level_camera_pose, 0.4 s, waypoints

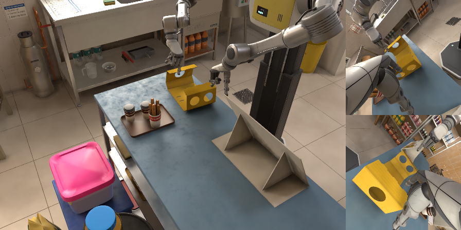R 1 910 1450, -26 96 -8, 52 7 -85, 73, tips 9 -10 133, 16 110 135, 6 47 81, -11 43 71. L 219 859 1179, -3 97 -22, 51 -18 -84, 71, tips 9 10 133, 16 -107 136, 7 -47 81, -11 -43 71. Base. Camera 1055, 0 66 75, 100 0 0
R500727612474596492552507415073t500500500i500500500m500500500r500500500 L555715545497597478551482416071t500500500i500500500m500500500r500500500 B500500500

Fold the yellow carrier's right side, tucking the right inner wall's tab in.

R500726614475596490547503412072t500501500i500502500 Lt500499500i500496498r500500499
